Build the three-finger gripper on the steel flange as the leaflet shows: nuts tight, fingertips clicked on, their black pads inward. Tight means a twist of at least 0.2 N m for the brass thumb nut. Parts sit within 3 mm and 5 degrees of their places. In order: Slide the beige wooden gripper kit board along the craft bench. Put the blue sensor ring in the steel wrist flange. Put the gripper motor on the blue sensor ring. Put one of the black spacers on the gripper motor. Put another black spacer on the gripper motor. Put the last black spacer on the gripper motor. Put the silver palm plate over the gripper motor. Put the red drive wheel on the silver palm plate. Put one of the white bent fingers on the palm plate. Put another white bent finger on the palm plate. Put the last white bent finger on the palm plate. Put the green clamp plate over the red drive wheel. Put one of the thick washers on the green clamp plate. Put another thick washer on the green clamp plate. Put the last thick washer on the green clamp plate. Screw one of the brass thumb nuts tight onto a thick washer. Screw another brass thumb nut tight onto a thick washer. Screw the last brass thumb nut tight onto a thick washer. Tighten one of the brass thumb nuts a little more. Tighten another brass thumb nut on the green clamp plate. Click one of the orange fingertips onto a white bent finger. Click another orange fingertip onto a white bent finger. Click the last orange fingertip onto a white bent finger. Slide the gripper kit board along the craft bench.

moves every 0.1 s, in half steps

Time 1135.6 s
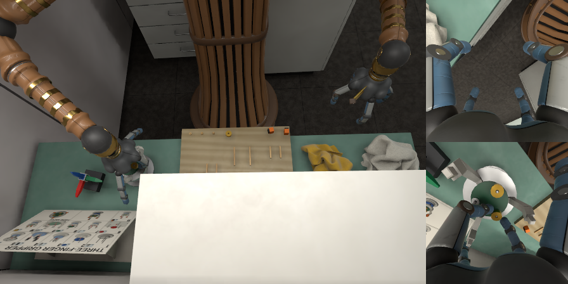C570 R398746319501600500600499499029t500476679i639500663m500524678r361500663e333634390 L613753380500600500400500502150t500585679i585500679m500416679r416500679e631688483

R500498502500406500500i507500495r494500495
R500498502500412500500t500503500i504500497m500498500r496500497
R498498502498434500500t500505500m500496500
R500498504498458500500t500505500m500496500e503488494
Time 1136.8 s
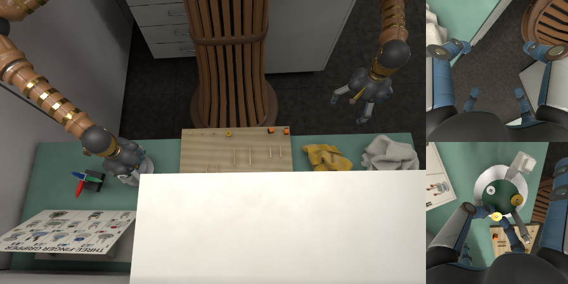C570 R398746319501600500580500560021t500479679i636500666m501520678r363500666e334629388 L613752380500600500400500502150t500585679i585500679m500416679r416500679e631688483

R502498502500588500500t500508496i492500505m499491495r508500505e497522508
R502498502500594500500t500510495i492500505m498489494r507500505
R500498502500596500500t500511494i493500504m498488493r506500503e499522506
R500498502500596500500t500512494i493500504m499486493r505500503
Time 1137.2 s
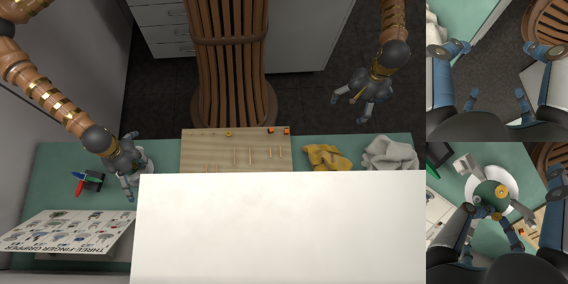C570 R398746319500600500600500494020t500480679i627500672m500520678r372500672e333633390 L613752380500600500400500502150t500585679i585500679m500416679r416500679e631688483

R502498502500594500500i493500503m500486492r502500501
R502498502500594498500i495500503r504500502e499528510
R500498502500594498500i495500502
R500498502500594500500
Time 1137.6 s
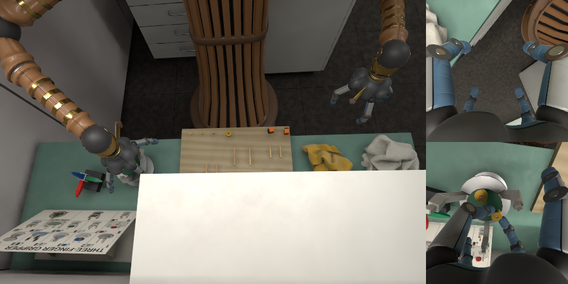C570 R398746319501600500570499429019t500480679i619500676m500520678r377500674e332640393 L613752380500600500400500502150t500585679i585500679m500416679r416500679e631688483

R502498502500594500500r504500502e501530510
R502498502500588500500t500507496i499500500m500490495r502500501
R500498502500566500500t500502499i501500500m500497499r499500500
R500498502500532500500t500499500m501500500r498500499
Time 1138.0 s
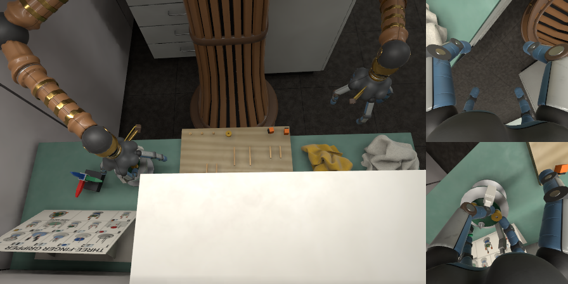C570 R398746319501600500514500401021t500480679i617500676m499520678r379500675e332646396 L613752380500600500400500502150t500585679i585500679m500416679r416500679e631688483

R500498502500476500500t500499500m500501500e501488492
R500498502500426500500t500498499m500501499
R500498502500408500500t500498499m500502499e502466482
R500498502498406500500t500498500m500503500
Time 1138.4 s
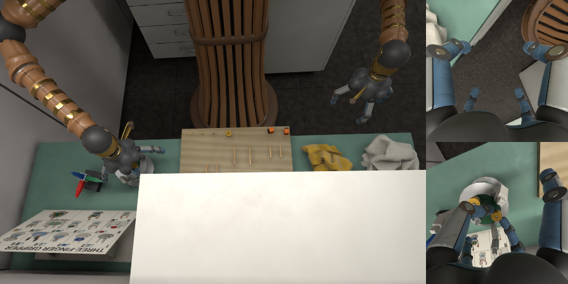C570 R398746319501600500553500415025t500478678i618500676m500522678r378500675e332642394 L613753380500600500400500502150t500585679i585500679m500416679r416500679e631688483

R500498502498406500500m500502500
R500500504500406500500t500499500i504500498r497500498e504468482
R500498502500406500500t500499500i514500492r488500493
R500498502500406502500i517500490m500501501r484500490
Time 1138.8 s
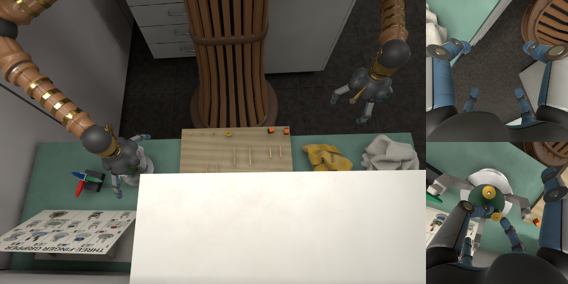C570 R398746319501600500596499472028t500476678i623500674m500524678r374500672e333635391 L613753380500600500400500502150t500585679i585500679m500416679r416500679e631688483

R500498502500406500500t500499501i516500489r485500490e503476488
R500498502500406500500i514500489r491500493
R500498502498406500500i512500491r492500493e506474487
R500498502498422500500t500506500m500495500
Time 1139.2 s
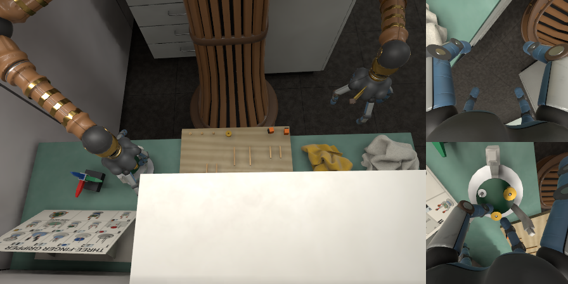C570 R398746319501600500590499544030t500475679i643500660m500525679r359500662e334630388 L613753380500600500400500502150t500585679i585500679m500416679r416500679e631688483

R498498502500446500500r495500495
R500500504500496500500t500506500m500495500
R502498502500554500500t500503499m500498499
R502500502500586500500t500507496i496500503m500492496r498500498e500520504
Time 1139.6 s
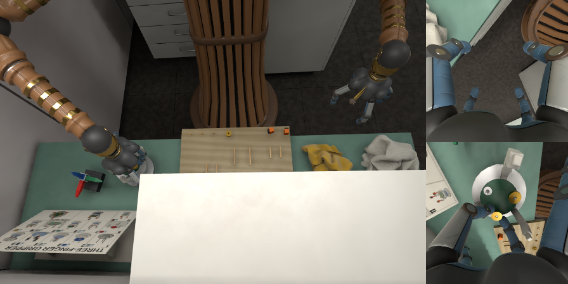C570 R398745319500600500588500547022t500479680i646500657m500521679r359500662e334630388 L613753380500600500400500502150t500585679i585500679m500416679r416500679e631688483

R500500504500596500500t500511493i493500506m500487492r501500501
R500498504500596500500t500512493i492500506m500486492r505500504e497524510
R501498504500596498500i492500506m500485492r507500505
R502498502500594498500i492500506r507500505e499526508
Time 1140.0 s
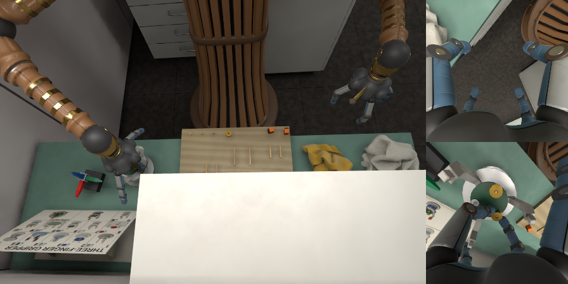C570 R398746319501600500597499476019t500481679i637500664m500519678r365500666e333635391 L613753380500600500400500502150t500585679i585500679m500416679r416500679e631688483

R502496502500594500500i492500505r507500505
R502496502500594500500i492500505r507500505
R502498502500594500500i492500505e501532510
R502498502500594500500i492500505r501500501
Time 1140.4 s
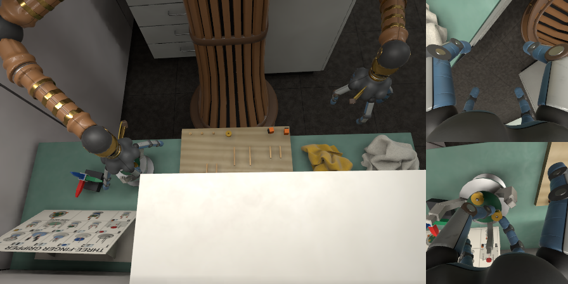C570 R398746319500600500556499417019t500481679i628500671m500519678r372500672e332642394 L613752380500600500400500502150t500585679i585500679m500416679r416500679e631688483

R501498504500588500500t500508496i495500502m500489494r499500499e501524508
R502498502500566498500t500502499i502500499m500497499r499500499
R502498502500532500500t500499500i506500497m500501500
R501498504500476500500t500499500i505500497m500501500
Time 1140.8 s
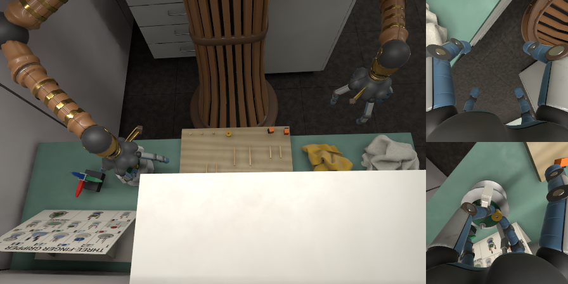C570 R398746319500600500511499401021t500480679i627500671m500520679r376500674e332646395 L613752380500600500400500502150t500585679i585500679m500416679r416500679e631688483

R500498504500426500500t500498500m500502500
R500498502500406500500t500497499m501502499e502466482
R500498500500404500500t500497500m501502499
R500498502500406500500t500498500r495500497
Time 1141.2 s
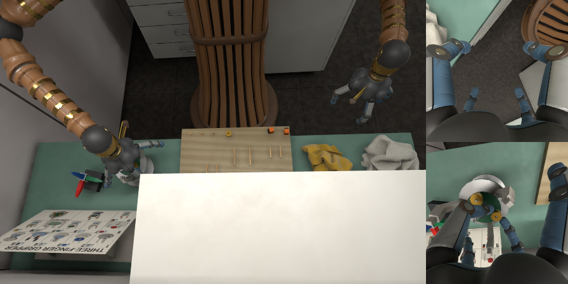C570 R398746319501600500568499427027t500477678i628500670m500523678r376500674e332640393 L613753380500600500400500502150t500585679i585500679m500416679r416500679e631688483

R498498502498406500500i504500497r494500496e504470484
R500498502498406500500t500499500i510500494m500501501r488500492
R500498502500406502500t500499500i511500493r491500493
R500498502500406500500i510500493r485500489e506476485
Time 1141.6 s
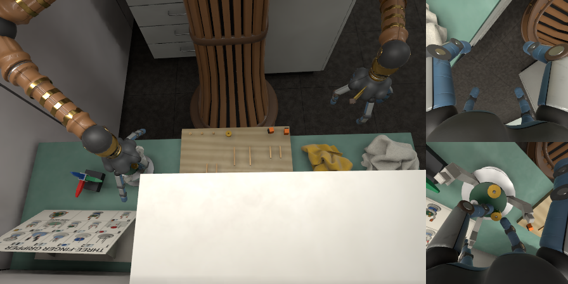C570 R398746319500600500600500491030t500475679i638500664m500525679r368500669e333634390 L613753380500600500400500502150t500585679i585500679m500416679r416500679e631688483

R498498502500408500500i507500494r489500491
R500498502500408500500i506500495r490500491e506476487
R500498502498422500500t500505500m500495500
R500498502498446500500
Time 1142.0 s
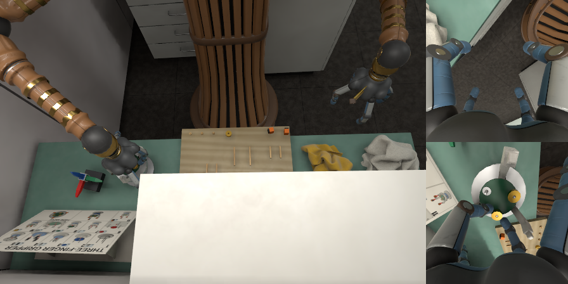C570 R398746319501600500583500555028t500476679i646500658m500524679r356500659e334629388 L613752380500600500400500502150t500585679i585500679m500416679r416500679e631688483

R500500504500470500500t500505500m500495500
Rt500501499m500498499r499500500
Rt500505497i497500502m500493496r501500502
Rt500509494i493500506m500487492r507500506
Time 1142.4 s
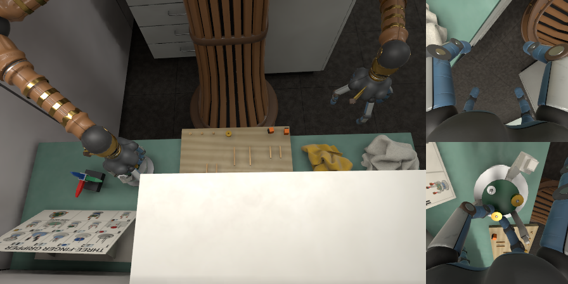C570 R398746319501600500575500566022t500479679i645500658m500520678r354500657e334628388 L613753380500600500400500502150t500585679i585500679m500416679r416500679e631688483

R500498502500500500500t500511494i492500506m500486492r507500506
Ri492500506r508500506
R502496502500502500500t500507496i492500506m500491495r508500506
R502496502500534500500t500504499i492500505m500495498r508500506e500504500
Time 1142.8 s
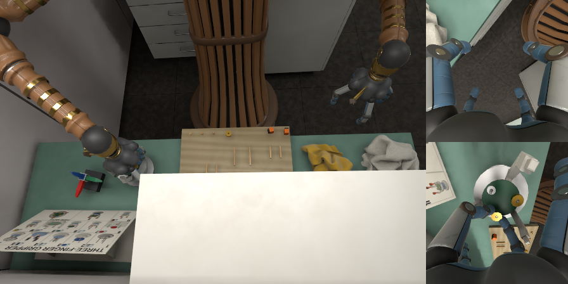C570 R398746319501600500575499566020t500479678i635500666m500519678r364500665e334628388 L613752380500600500400500502150t500585679i585500679m500416679r416500679e631688483

R502496502500572500500i492500505r508500505
R500498502500590500500t500505497i492500505r508500505e497520508
R500498502500594500500t500507496i492500505m499492496r508500505
R500498502500594500500t500508496i491500505m499491495r508500505e497524510
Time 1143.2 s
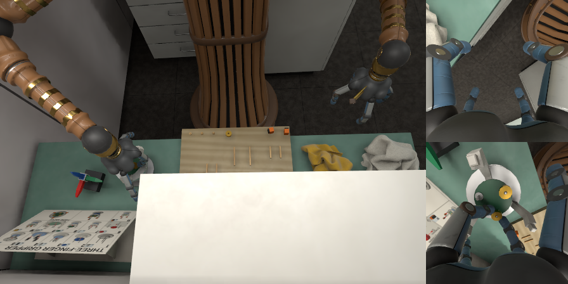C570 R398746319500600500600500509021t500479678i625500672m500519678r373500672e333632389 L613752380500600500400500502150t500585679i585500679m500416679r416500679e631688483

R500498504500594500500t500509496i492500504m499489494r507500504
R500498502500594500500t500510495i494500503m499487493e499526508
R500498502500594500500i496500502m500486492r503500501
R500498502500594500500t500510494r502500501e499526510
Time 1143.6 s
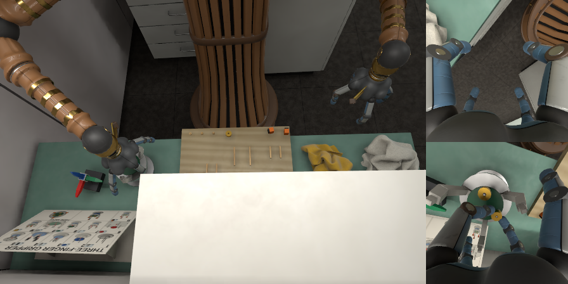C570 R398746319500600500585500448020t500480678i617500676m500519678r380500675e332638392 L613753380500600500400500502150t500585679i585500679m500416679r416500679e631688483

R500498502500594500500r503500501
R500498502500594500500e501530510
R501498504500584498500t500506497m500491496r501500500
R501498504500562500500t500501500m500498500r498500499
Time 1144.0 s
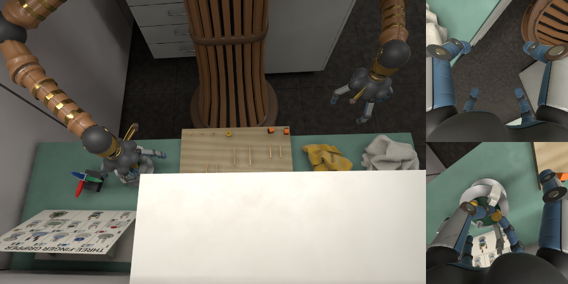C570 R398746319500600500530500404019t500480678i616500677m499519678r383500677e332645395 L613752380500600500400500502150t500585679i585500679m500416679r416500679e631688483

R500498502500522500500t500499500m500501500
R500498502500464500500t500499500e501484490
R500498504500420500500t500498499m500502499
R502498502500406500500t500497500e502466482
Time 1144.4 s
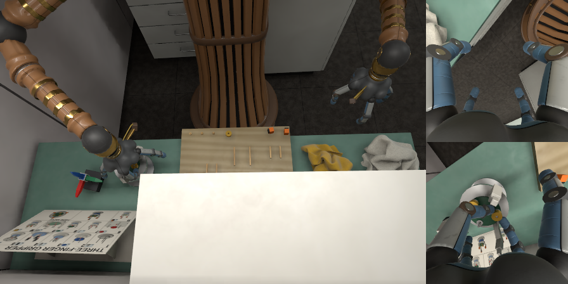C570 R398746319501600500540500408024t500478678i616500677m499522678r381500676e332643394 L613753380500600500400500502150t500585679i585500679m500416679r416500679e631688483

R500498502500406500500t500498500m501502499
R500498502500406500500e502470486
R500498502498406500500t500499500i515500492m500502500r487500493
R500498502498406500500i519500489m500502501r481500489e504472486
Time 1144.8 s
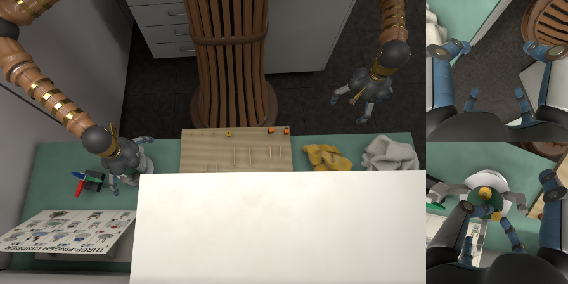C570 R398746319501600500591499459028t500476678i620500675m500524678r378500674e333636391 L613753380500600500400500502150t500585679i585500679m500416679r416500679e631688483

R500498502500406500500i522500486r482500488
R500498502500406502500t500499501i516500489r487500490
R500500502500406500500i510500492r491500492e508476483
R500498502500408500500t500501500i505500495m500499500r493500494
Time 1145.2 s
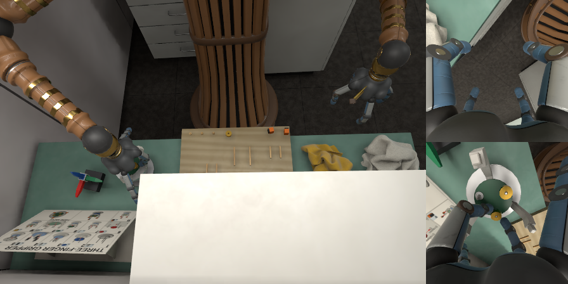C570 R398746319501600500595499530030t500475679i643500661m500525678r358500661e334631388 L613753380500600500400500502150t500585679i585500679m500416679r416500679e631688483

R498498502498426500500t500505500i503500497m500496501
R500500504498454500500t500505500
R500498502500508500500t500505500m500495500e500498498
R502498502500562500500t500502499m500497499e502510498
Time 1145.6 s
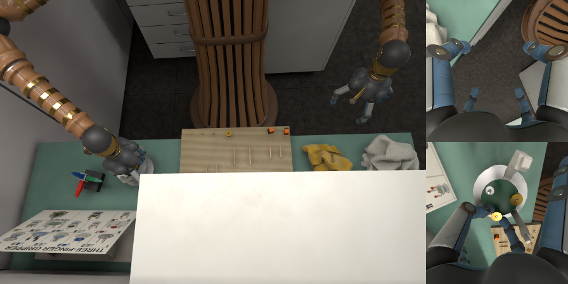C570 R398746319501600500582500558023t500478680i642500661m500521680r354500657e334628388 L613753380500600500400500502150t500585679i585500679m500416679r416500679e631688483

R502498502500590500500t500505497i503500498m500493496r502500502
R500498502500596500500t500509495i499500501m500488493r507500506e497526510
R500500504500594498500t500511494i494500505m500486492r508500506
R500498504500594498500i492500506r508500506e499526508
